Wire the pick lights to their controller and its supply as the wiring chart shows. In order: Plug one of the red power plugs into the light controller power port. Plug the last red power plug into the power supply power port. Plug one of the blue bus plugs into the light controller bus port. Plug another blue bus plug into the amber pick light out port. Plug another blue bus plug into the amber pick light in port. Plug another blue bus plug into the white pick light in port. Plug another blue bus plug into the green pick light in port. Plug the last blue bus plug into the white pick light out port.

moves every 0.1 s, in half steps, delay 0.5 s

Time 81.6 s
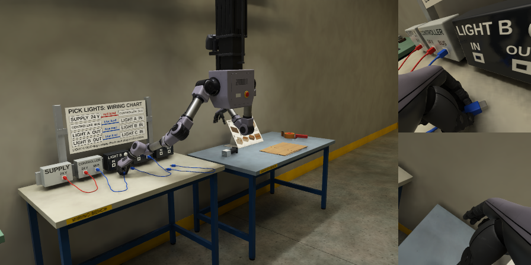C511 R540604915500600500432500573096t515488623i526605624m505606625r484606622l460602603e588608845 L367661759493597525597501525008t514466623i521442626m505443625r489460563l473462557e468587729

L545468544498478500500
L558476566498470502500
L558482576499466504500t507463482m500520489r500499499l500499498
L557486581499464504500
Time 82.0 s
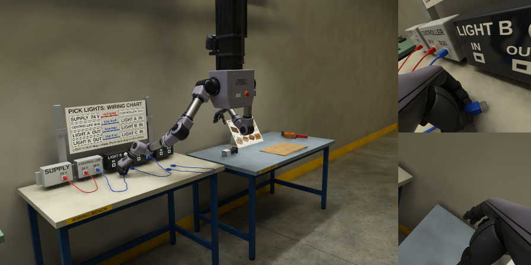C511 R540604915500600500432500573096t515488623i526605624m505606625r484606622l460602603e588608846 L368659758493597525597501526008t513465623i521442626m505443625r489460559l473462554e469585725

L557486584498464502500
L557486584498464502500
L557486582498464502500
L549490572498470502500
